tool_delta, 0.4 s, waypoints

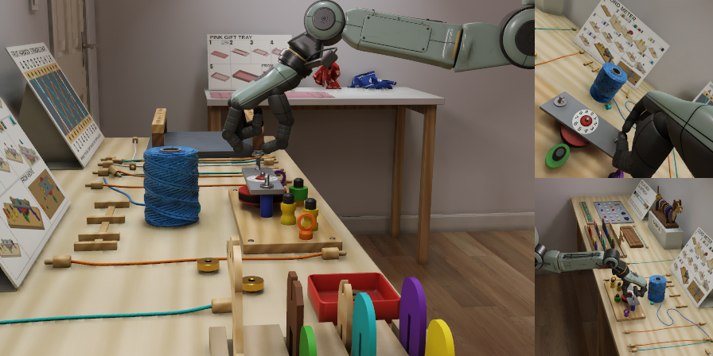R -18 228 1244, 0 100 0, -99 0 -12, 6, tips 22 37 129, 24 70 131, 8 54 78, -13 51 69. Camera 318, 0 21 98, 100 -1 0

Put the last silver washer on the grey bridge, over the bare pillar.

R500500502500500500494t500505498i501496498m500500500r500500500
